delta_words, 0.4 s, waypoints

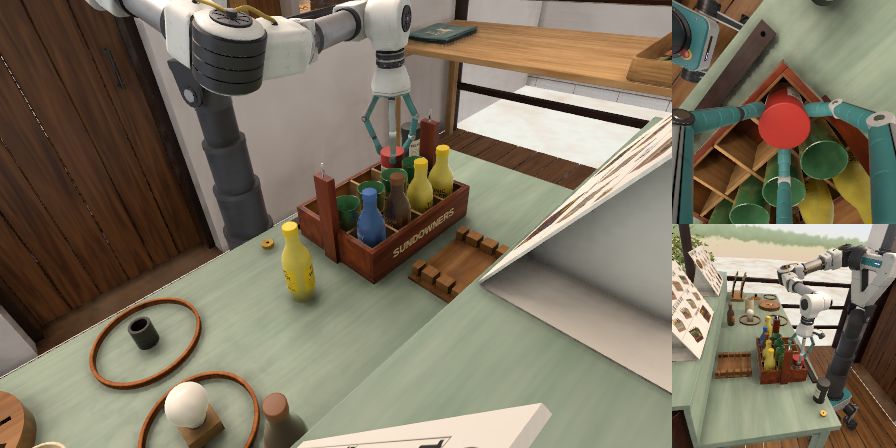R 92 449 862, 1 100 -2, 83 -1 -56, 49, tips 0 -29 198, 25 16 199, -29 17 199. Base. Camera 566, -6 60 80, 100 9 0

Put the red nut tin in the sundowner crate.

R down 3 away 1 tipaway 0 close 33t500506499i490495498m510496498 B500500500
